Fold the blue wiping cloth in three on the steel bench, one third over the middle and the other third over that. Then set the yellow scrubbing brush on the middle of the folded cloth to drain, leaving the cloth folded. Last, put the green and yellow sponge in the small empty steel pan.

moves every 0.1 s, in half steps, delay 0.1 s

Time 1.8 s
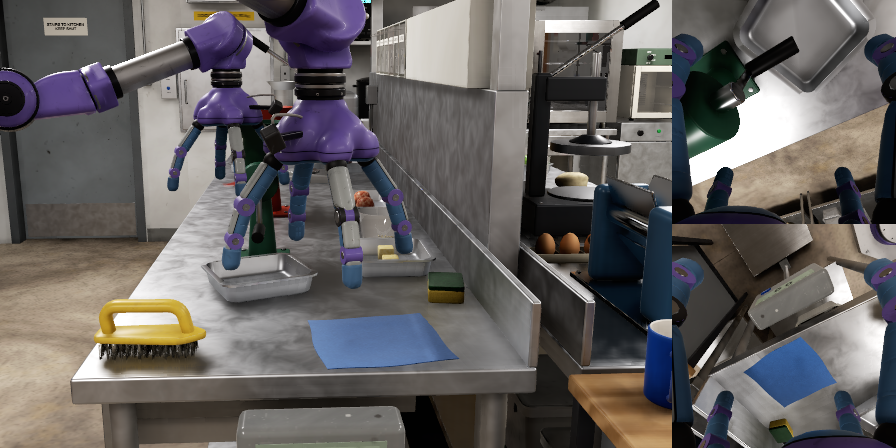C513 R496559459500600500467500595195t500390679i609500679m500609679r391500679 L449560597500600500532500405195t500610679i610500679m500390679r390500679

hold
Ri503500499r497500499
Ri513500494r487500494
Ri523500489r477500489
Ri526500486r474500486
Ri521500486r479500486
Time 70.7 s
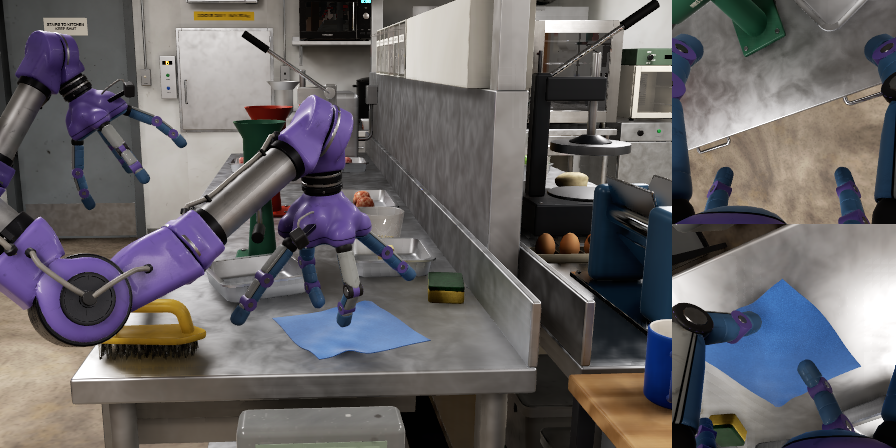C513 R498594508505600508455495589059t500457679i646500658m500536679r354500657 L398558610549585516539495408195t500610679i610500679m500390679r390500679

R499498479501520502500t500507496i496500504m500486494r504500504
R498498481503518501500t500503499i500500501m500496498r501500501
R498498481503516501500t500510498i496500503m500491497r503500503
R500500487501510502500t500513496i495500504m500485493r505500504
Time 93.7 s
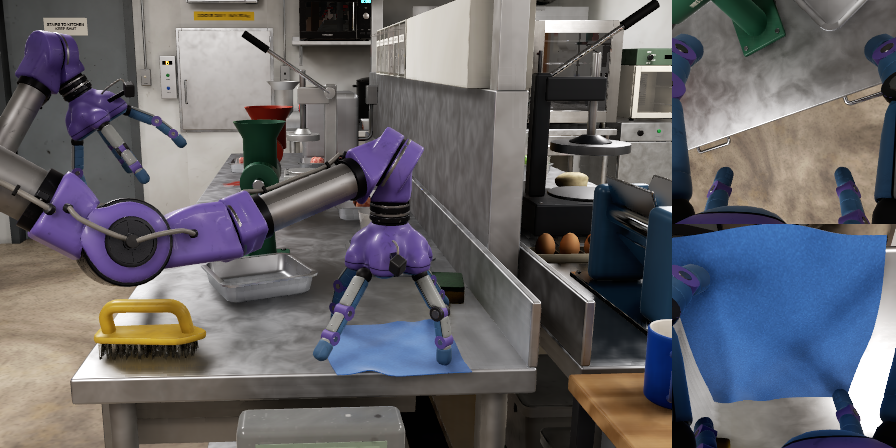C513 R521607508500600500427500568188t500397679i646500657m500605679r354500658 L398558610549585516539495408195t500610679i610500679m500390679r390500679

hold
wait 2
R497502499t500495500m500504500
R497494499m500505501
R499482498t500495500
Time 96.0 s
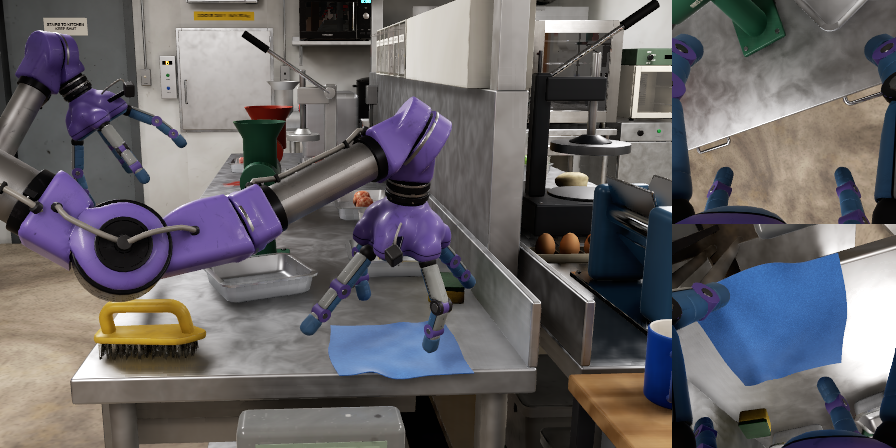C513 R522593496493598520446480582133t500418679i646500657m500571679r354500658 L398558610549585516538495408195t500610679i610500679m500390679r390500679

R502496477512516507500t500509500m500488500
R503498474514516507500t500508500m500488500
R504500476514516507500t500511500m500488500
R503500474512518506500t500512500m500488500
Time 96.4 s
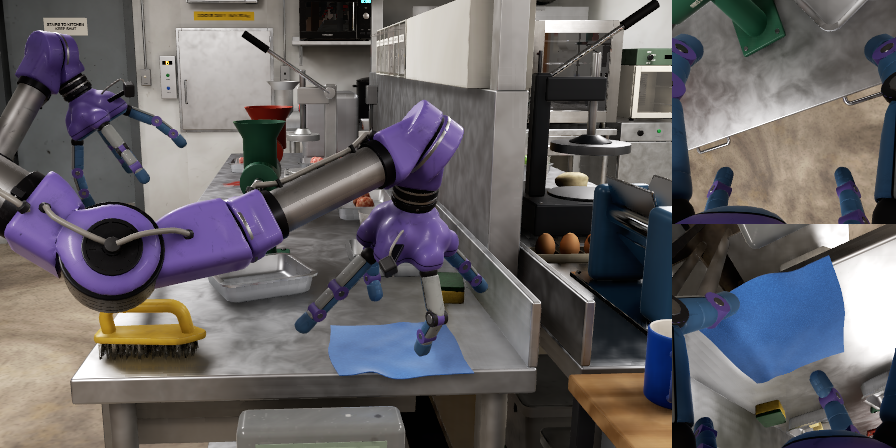C513 R522592492491595530458469585108t500429679i646500657m500557679r354500658 L398558610549585516538495408195t500610679i610500679m500390679r390500679

R503500474512518506500t500512500m500488500
R502502472514516507500t500512500m500488500
R503502474514516507500t500513500m500487500
R503500474514516507500t500513500m500488500
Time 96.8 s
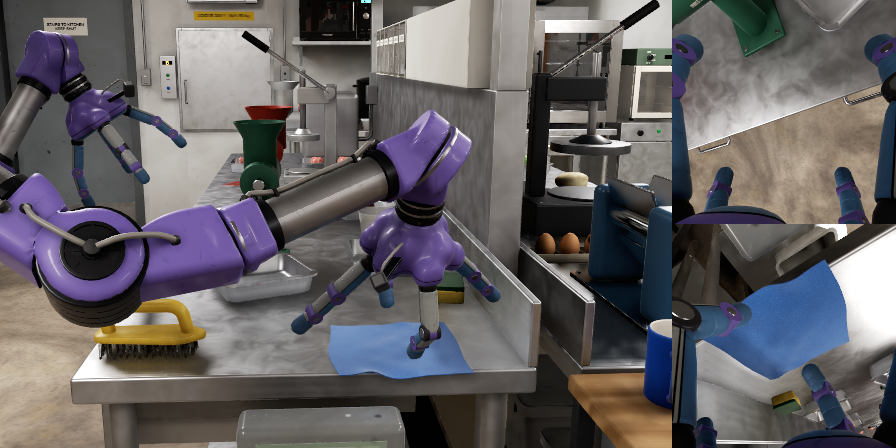C513 R523592487492592539471460587078t500445679i646500657m500542679r354500658 L398558610549585516538495408195t500610679i610500679m500390679r390500679

R503500474514516507500t500513500m500494500
R504502471512516506500t500513500m500496500
R502502472512516506500t500507499m500498499
R503500474513516505500t500503498i499500501m500493497r502500501
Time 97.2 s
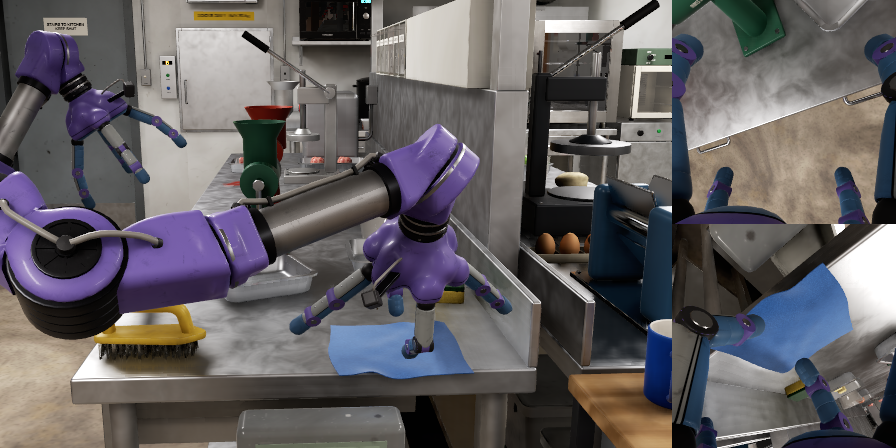C513 R524592482493588548482452586053t500460679i646500657m500532679r354500658 L398558610549585516538495408195t500610679i610500679m500390679r390500679

R502500477513516505500t500505500i499500500m500499500r500500499
R502500481509512505500t500504499i499500501m500495498r501500500
R502500486506508504500t500508497i497500503m500490496r504500504
R501500493505504502500t500501501i504500496m500502501r499500500
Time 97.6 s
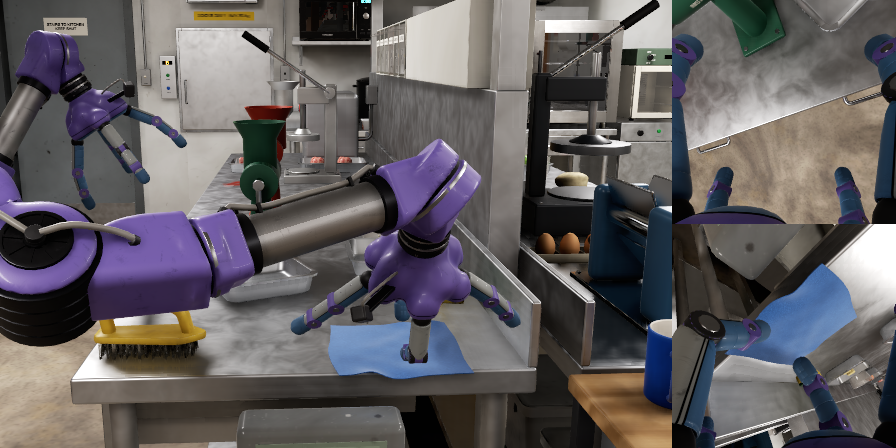C513 R524592477496583556494444583040t500468678i643500660m500528678r356500658 L398558610549585516538495408195t500610679i610500679m500390679r390500679

Rt500499502i503500497r498500499
hold
Rr499500499
R501504497t500505500m500496500
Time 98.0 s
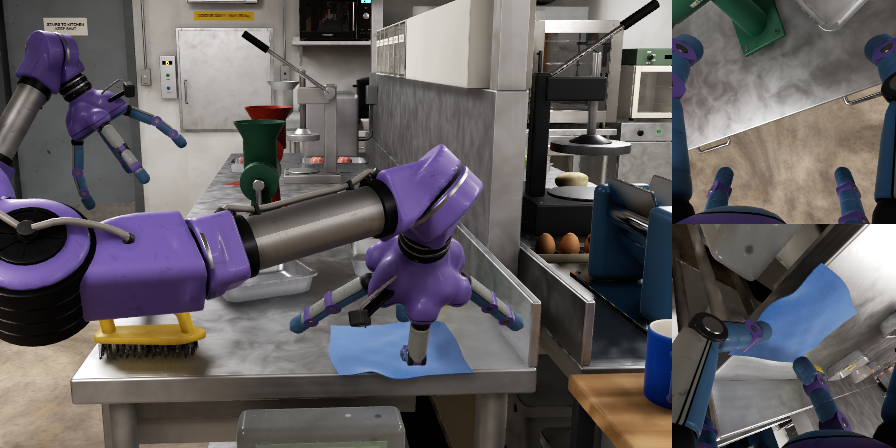C513 R524592476496581558496442581039t500469679i645500658m500528678r354500658 L398558610549585516539495408195t500610679i610500679m500390679r390500679

R501520497509500500500
R498536496519500502500t500505500m500495500
R499548494523500502500t500503499i499500501m500496499r499500499
R500550496525502501500t500506497i495500504m500491496r501500501
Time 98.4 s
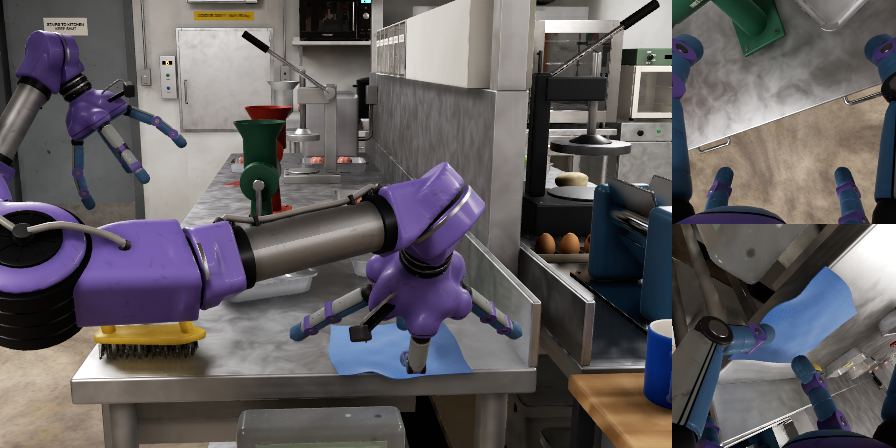C513 R524596476495577563496437577032t500474679i646500657m500526679r356500659 L398558610549585516539495408195t500610679i610500679m500390679r390500679

R500550496522502500500t500502499i499500500m500497499r498500498
R500546496522502500500t500504498i496500503m500494497r501500500
R499540503518500500500t500506497i494500505m500491495r504500504
R499532512512500501500t500497502i503500498m500504502r496500496
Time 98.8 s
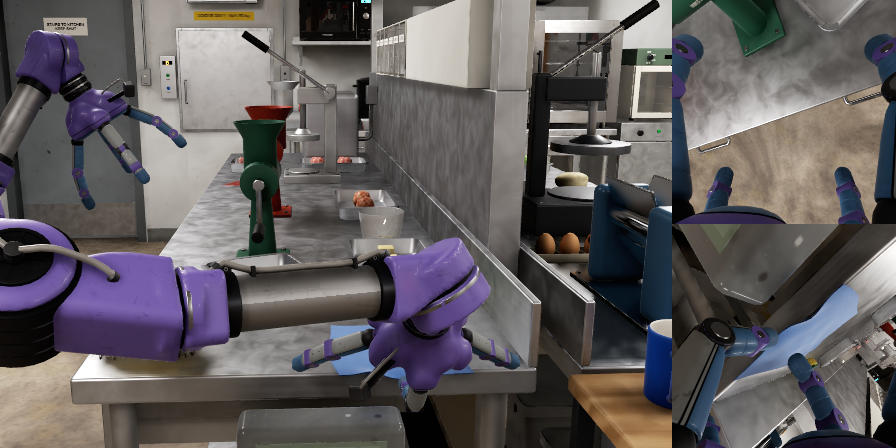C513 R524606475495565576497424565022t500478677i643500660m500520677r358500661 L398558610549585516539495408195t500610679i610500679m500390679r390500679

R498518519t500497502i503500498m500503502r495500495
R499508521t500495503i505500496m500508505r494500495
R500500522
R500500522
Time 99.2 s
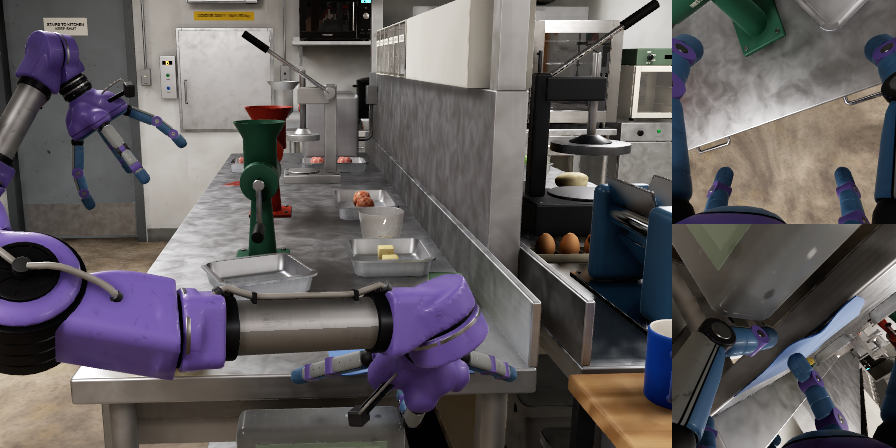C513 R524610479495561579498421561023t500477678i644500659m500520677r355500658 L398558610549585516539495408195t500610679i610500679m500390679r390500679

R500500513i501500499
R500500504502500499500
hold
hold
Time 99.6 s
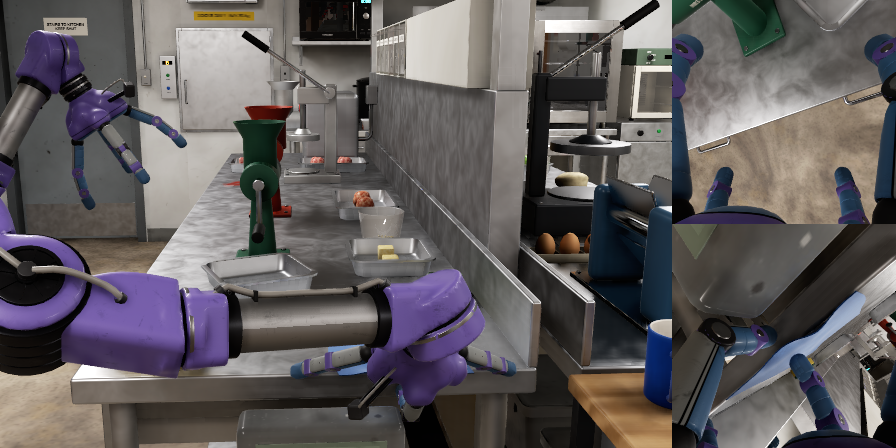C513 R524610482495561579498421561027t500476679i646500658m500523679r354500658 L398558610549586516539495408195t500610679i610500679m500390679r390500679

R499498498t500505500m500494500
R498498496
R500498496t500505500m500494500
R501498497t500505500m500494499
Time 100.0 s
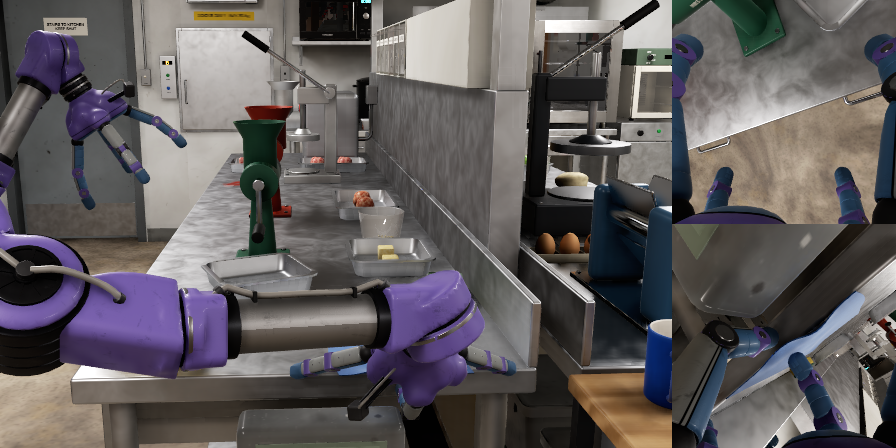C513 R524610481495561579497421561020t500480679i646500657m500520680r354500658 L398558610549585516539495408195t500610679i610500679m500390679r390500679

R501496497t500505500m500494499
R500496496t500505500m500494500
R500496496t500505500m500495500
R501496497t500505500m500495500
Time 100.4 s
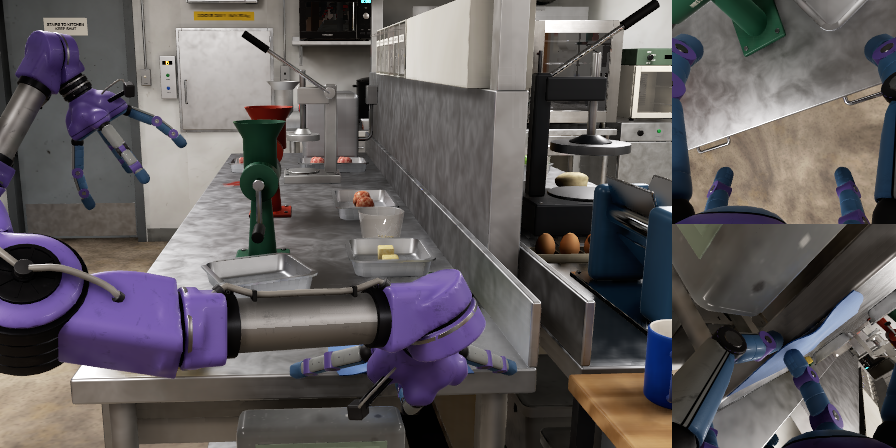C513 R524609481495561579497421561007t500486679i646500657m500513679r354500658 L398558610549585516539495408195t500610679i610500679m500390679r390500679

Rt500506500m500493500
Rt500506499m500492501
Rt500508499
Rt500509499m500493497
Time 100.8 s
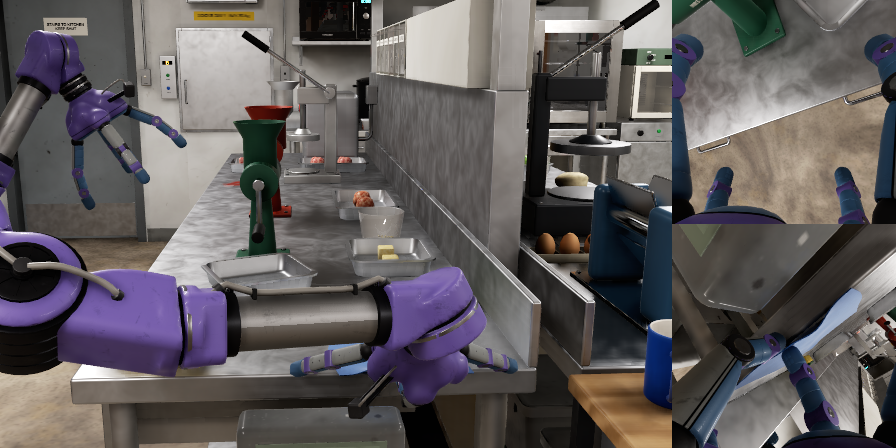C513 R524608480495561579497420560002t500489681i646500657m500511683r354500658 L398558610549585516539495408195t500610679i610500679m500390679r390500679

Rt500510494i498500502m500485493r501500501
Rt500514491i493500506m500477489r505500504
Rt500515490i493500506m500473487r509500508
Ri492500506
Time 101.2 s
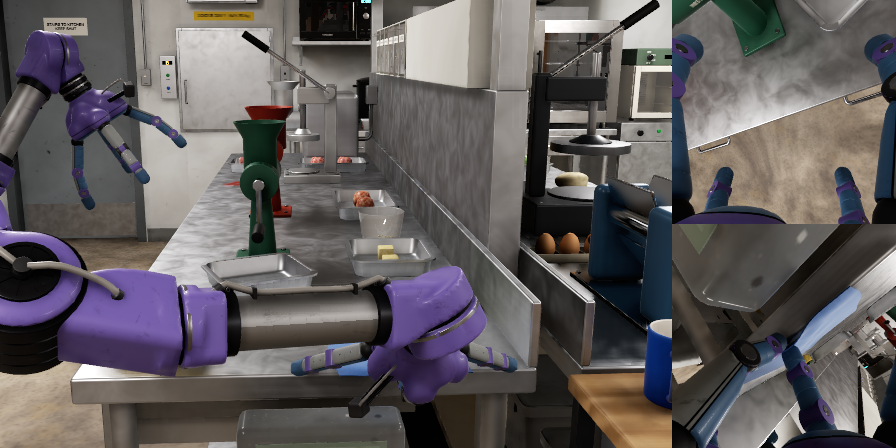C513 R524608480495560580497420560001t500491682i645500658m500511684r355500658 L398558610549585516539495408195t500610679i610500679m500390679r390500679

Ri492500506r508500506
Ri492500506r508500506
Ri492500505r508500506
Ri492500505r508500505
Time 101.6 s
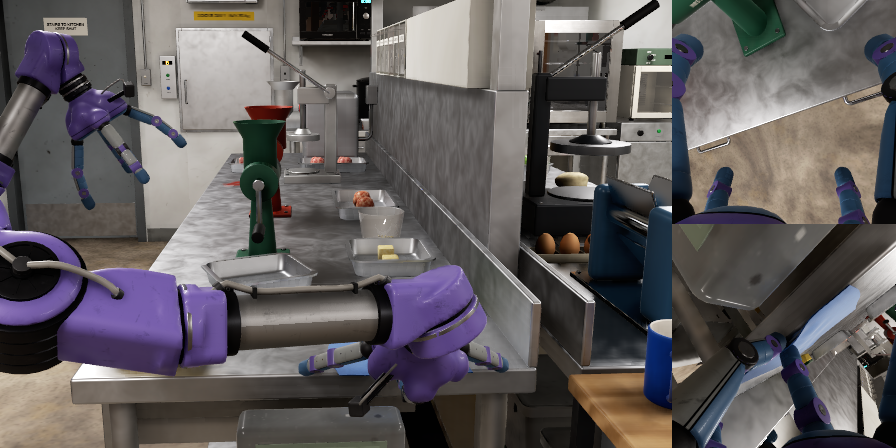C513 R524608480495560580497420560000t500490682i635500666m499508683r365500667 L398558610549585516539495408195t500610679i610500679m500390679r390500679

Ri492500505r503500502
R497508499496500502500i492500505r501500500
R497500504484500499500i493500504r502500501
R498492510468500498500i496500502
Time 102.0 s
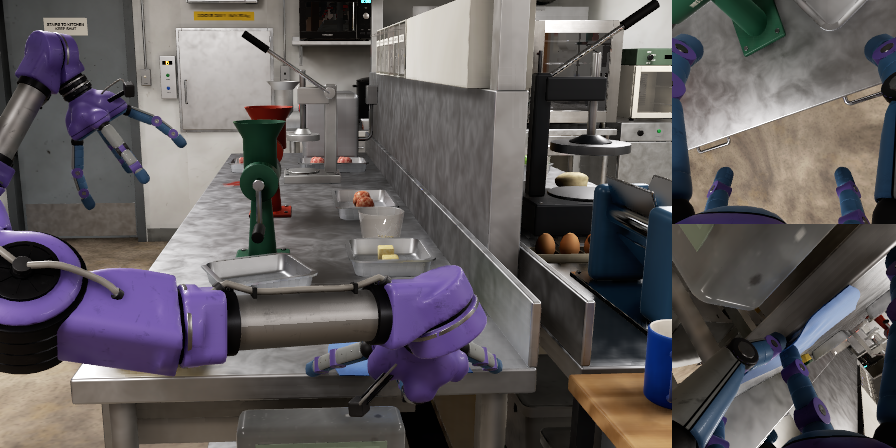C513 R524608480495560580497420560000t500490682i625500673m499508683r372500672 L398558610549585516539495408195t500610679i610500679m500390679r390500679

R498488514462500498500i498500501m501477488r505500503
R499488516462500498500i498500501
R499488516461500497500
R497488517459500497500
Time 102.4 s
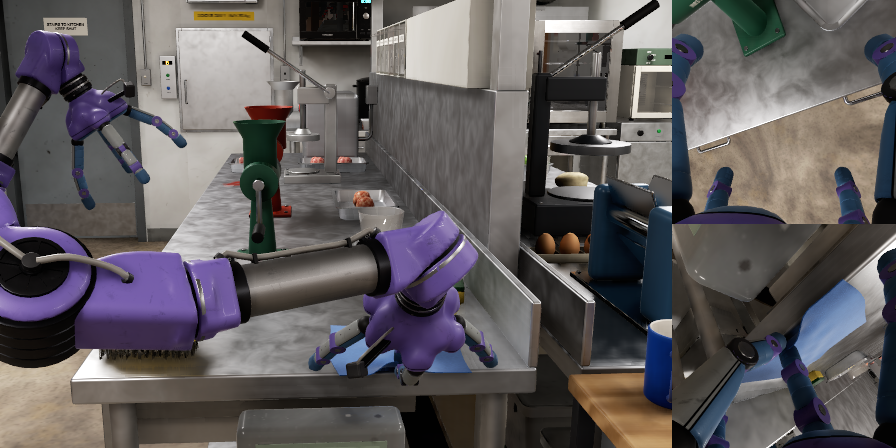C513 R524606482496575566497434575000t500490682i620500676m499507682r376500674 L398558610549586516539495408195t500610679i610500679m500390679r390500679

R498488519460500499500i499500500
R501486520462500498500
R501488520461500497500i499500500
R499488521459500497500i498500501
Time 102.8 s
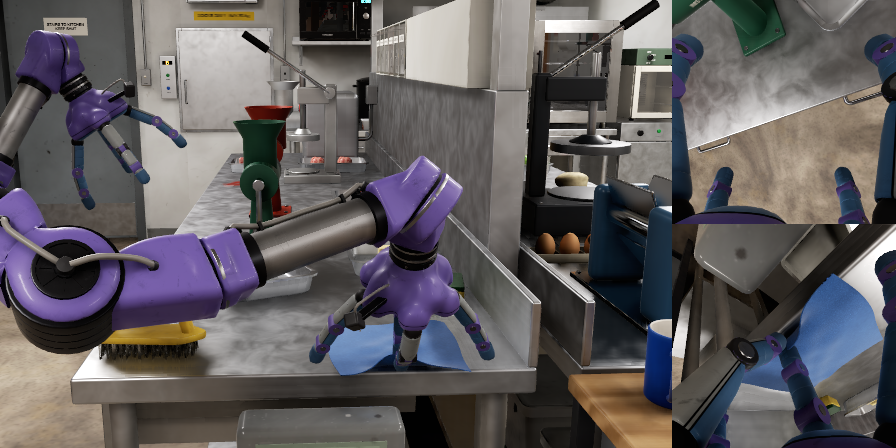C513 R524604485498592539496461592000t500490682i618500676m499507682r378500675 L398558610549586516539495408195t500610679i610500679m500390679r390500679

R498490523460498499500
R499490525460498499500
R500492527459500497500i499500500
R498492528461500497500
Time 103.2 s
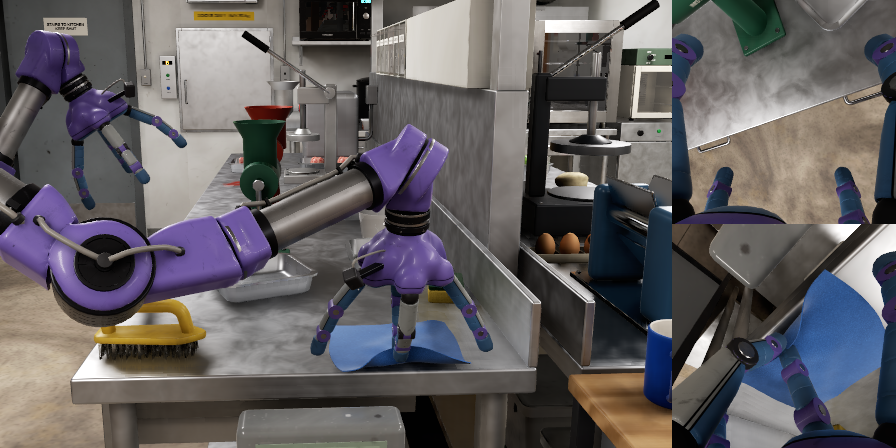C513 R523602488498599512495488599000t500490681i616500677m499506682r378500675 L398558610549586516539495408195t500610679i610500679m500390679r390500679

R497492530461500497500
R497494530459500497500
R498496532459500497500
R497496535462498498500
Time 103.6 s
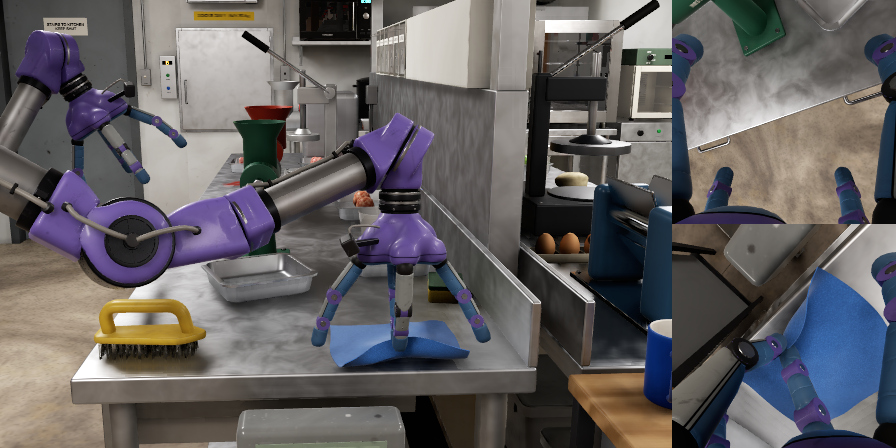C513 R523600493500599484496516599000t500491681i615500677m499506682r378500675 L398558610549586516539495408195t500610679i610500679m500390679r390500679

R496500542472498498500
R496506548481498498500
R497510550488500497500
R496510553490500498500
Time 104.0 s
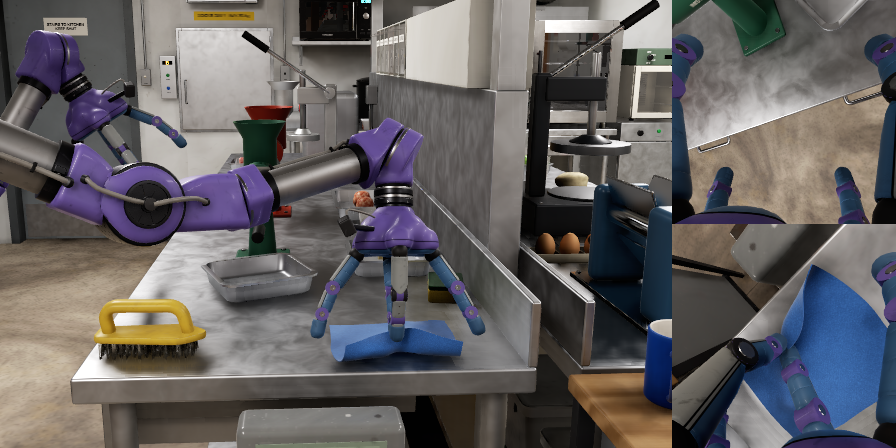C513 R523600499501594465495535594000t500491681i615500677m499506682r378500675 L398558610549586516539495408195t500610679i610500679m500390679r390500679

R496512546497498499500
R498514537
R499510521504500498500
hold
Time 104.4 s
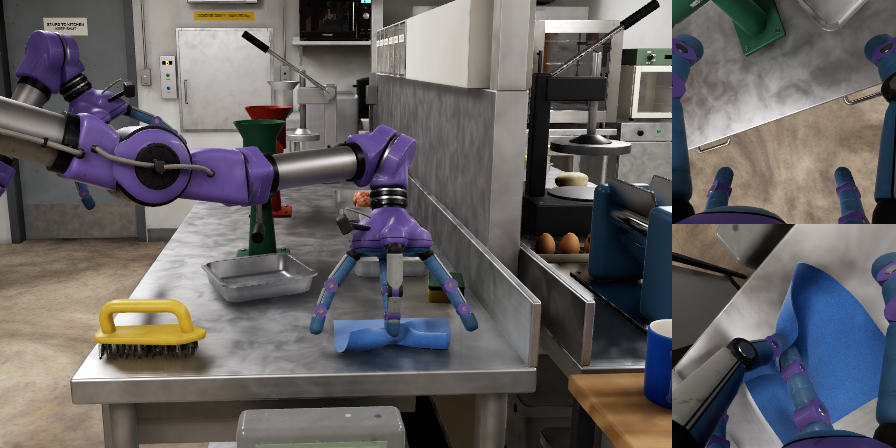C513 R522602508501592460495540592000t500491681i615500677m499506682r378500675 L398558610549586516539495408195t500610679i610500679m500390679r390500679

R501502502
hold
hold
hold
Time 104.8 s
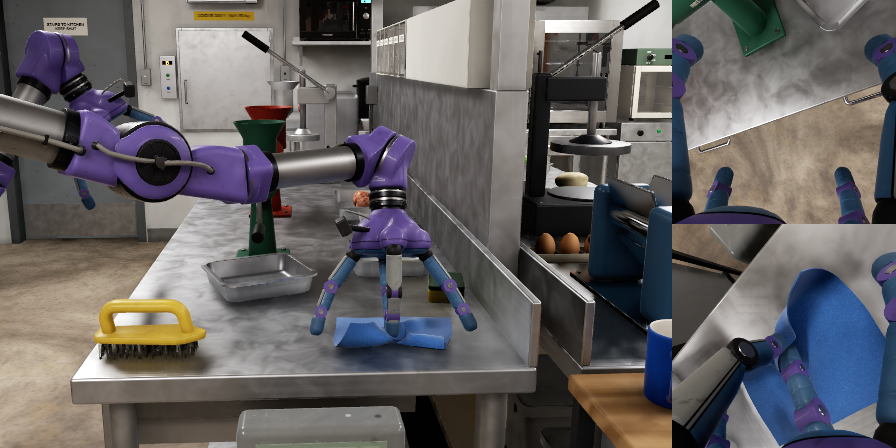C513 R522603510501592462495538592000t500491681i615500677m499506682r378500675 L398558610549586516539495408195t500610679i610500679m500390679r390500679

hold
R501488497504500500500
R501476493507500501500
R502470490509500500500
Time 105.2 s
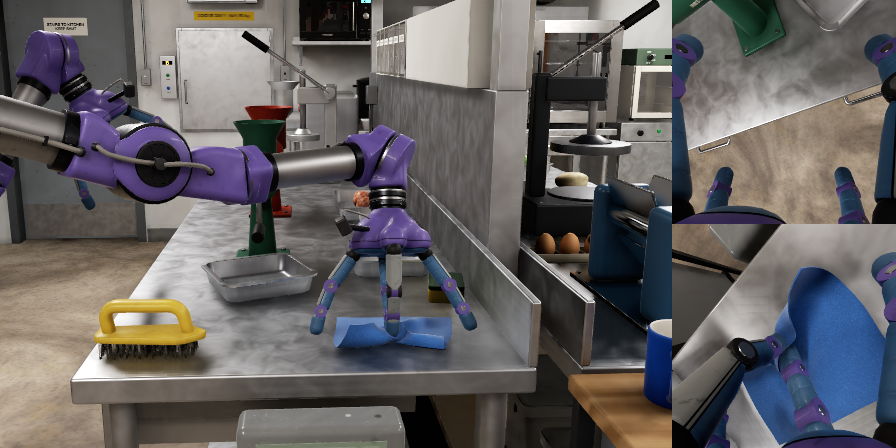C513 R522602510502593463495537593000t500491681i615500677m499506682r378500675 L398558610549585516539495408195t500610679i610500679m500390679r390500679

R503470492510500502500
R504470494510500502500
R503470492510500502500
R503472492509500500500
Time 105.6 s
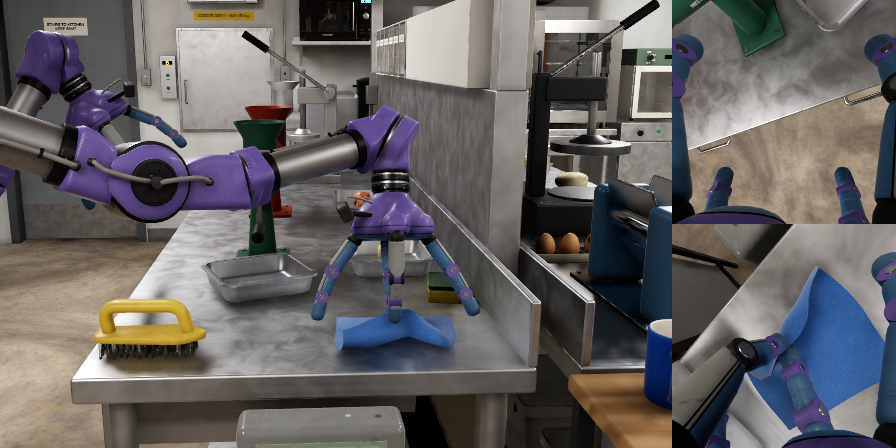C513 R523596509501595469495531595000t500491681i615500677m499506682r378500675 L398558610549585516539495408195t500610679i610500679m500390679r390500679

R501474493507500501500
R500486496
R502494499503500501500
R500500500
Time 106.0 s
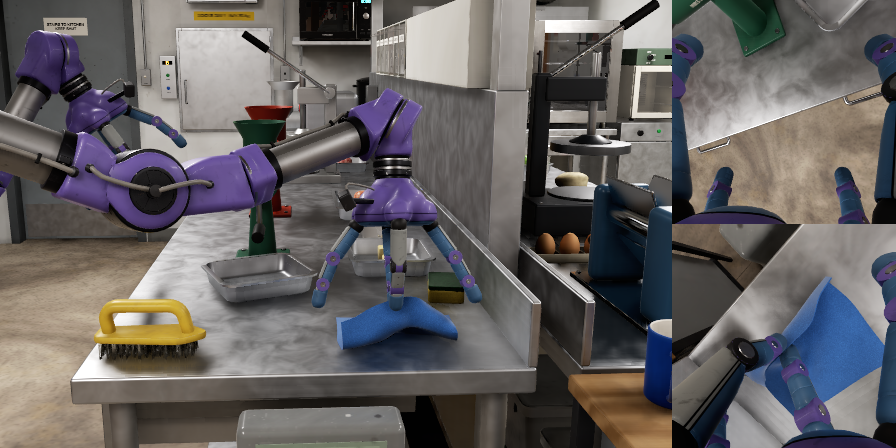C513 R523591508501597474495526597000t500491681i615500677m500506682r378500675 L398558610549585516539495408195t500610679i610500679m500390679r390500679

hold
hold
hold
hold
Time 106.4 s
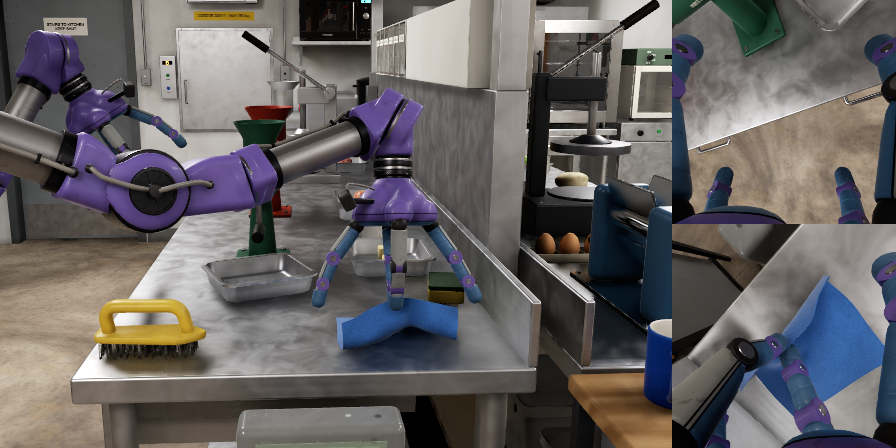C513 R523591508501597475495525597000t500491681i615500677m500506682r378500675 L398558610549585516539495408195t500610679i610500679m500390679r390500679

hold
hold
hold
hold
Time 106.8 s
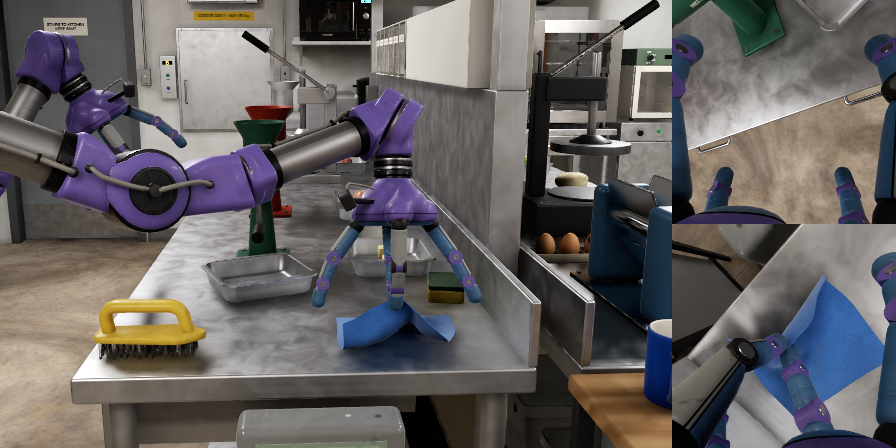C513 R523591508501597475495525597000t500491681i615500677m500506682r378500675 L398558610549585516539495408195t500610679i610500679m500390679r390500679

hold
hold
hold
hold
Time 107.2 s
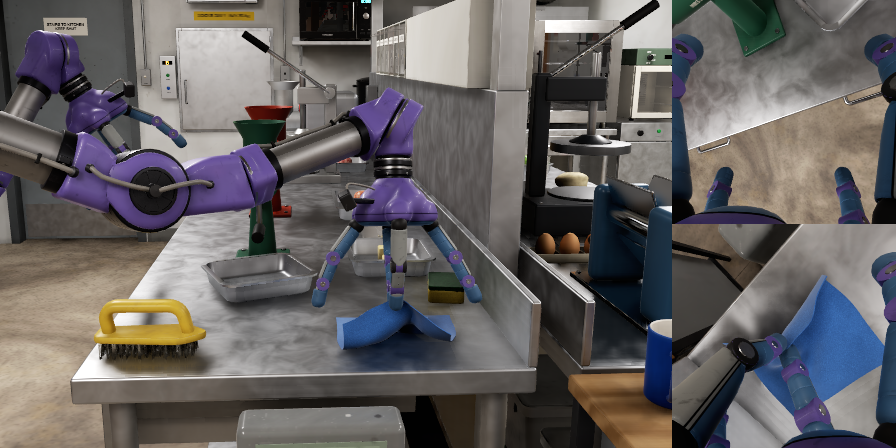C513 R523591508501597475495525597000t500491681i615500677m500506682r378500675 L398558610549585516539495408195t500610679i610500679m500390679r390500679

hold
hold
hold
hold
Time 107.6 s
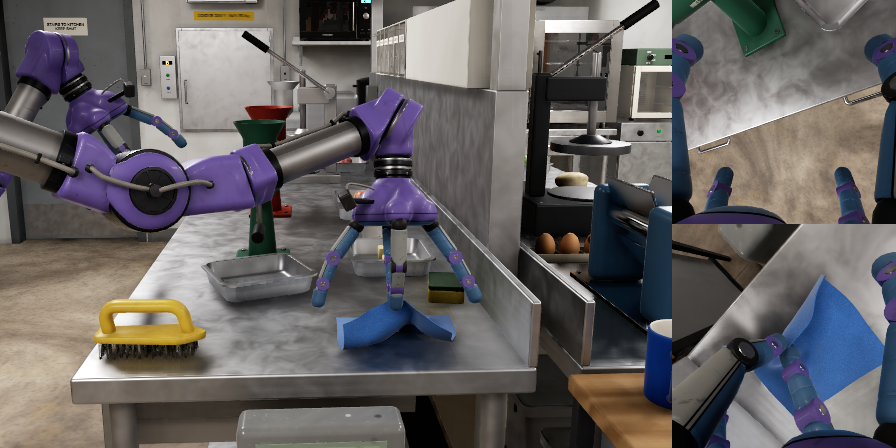C513 R523591508501597475495525597000t500491681i615500677m500506682r378500675 L398558610549585516539495408195t500610679i610500679m500390679r390500679

hold
hold
hold
hold
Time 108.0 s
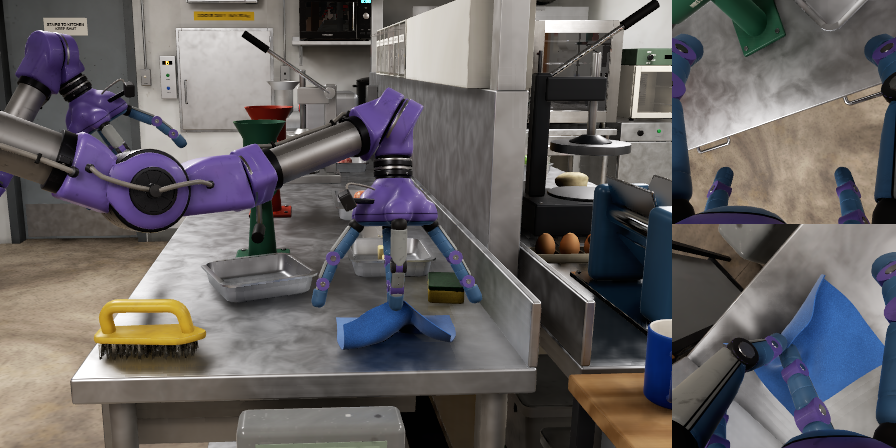C513 R523591508501597475495525597000t500491681i615500677m500506682r378500675 L398558610549585516539495408195t500610679i610500679m500390679r390500679

hold
hold
hold
hold
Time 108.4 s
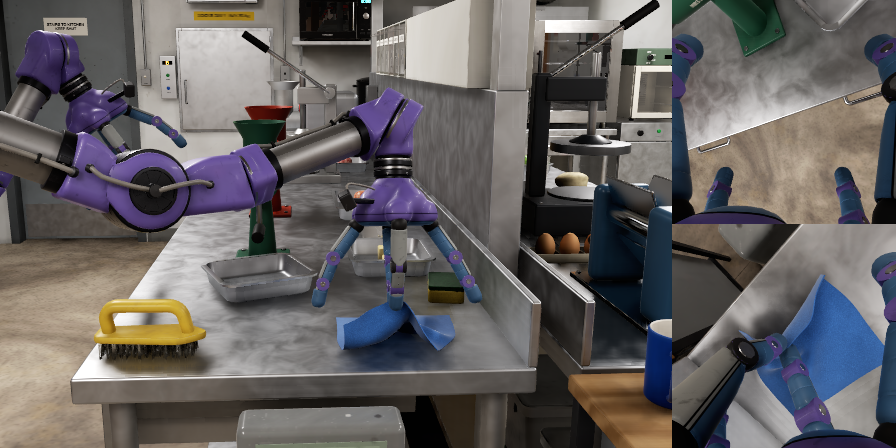C513 R523591508501597475495525597000t500491681i615500677m500506682r378500675 L398558610549585516539495408195t500610679i610500679m500390679r390500679

hold
hold
hold
hold
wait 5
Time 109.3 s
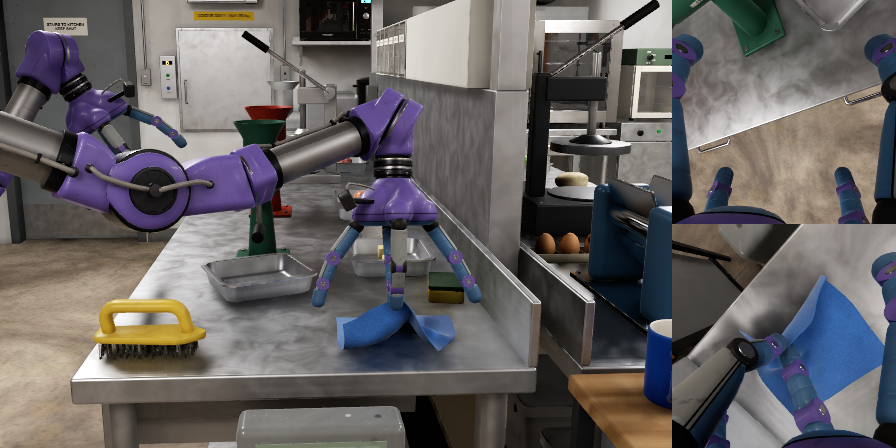C513 R523591508501597475495525597000t500491681i615500677m500506682r378500675 L398558610549585516539495408195t500610679i610500679m500390679r390500679

hold
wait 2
R501500502
R503498516496500500500
R506498531491500500500
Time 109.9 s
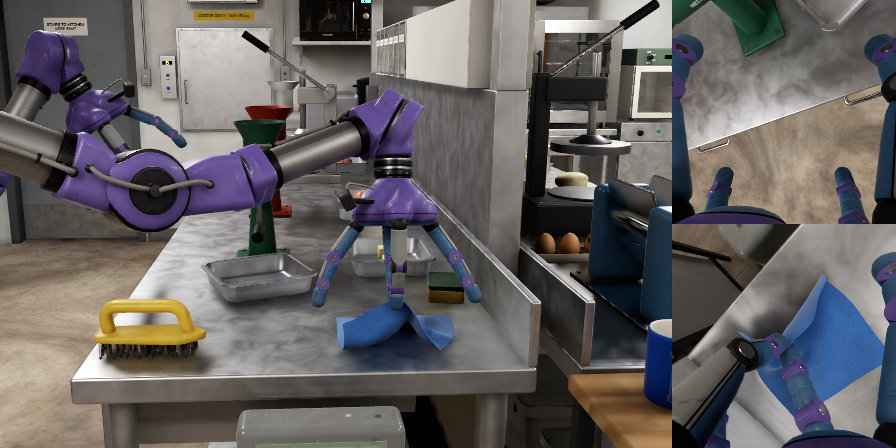C513 R523591508501597475495525597000t500491681i615500677m500506682r378500675 L398558610549585516539495408195t500610679i610500679m500390679r390500679

R506500541490500498500
R506504541491500495500
R506512539495500494500
R502518537500500491500
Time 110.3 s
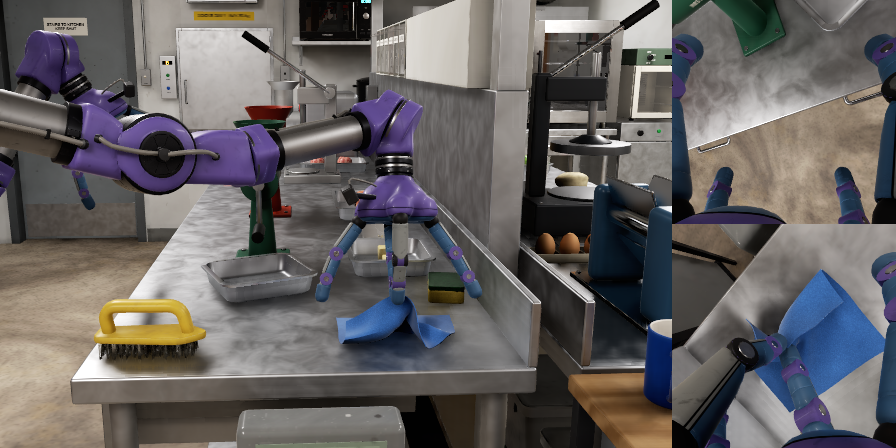C513 R524591514501595470495530595000t500491681i615500677m500506682r378500675 L398558610549586516539495408195t500610679i610500679m500390679r390500679

R501522530502500490500
R501528526503498492500
R501526521506498495500
R501526515508500498500
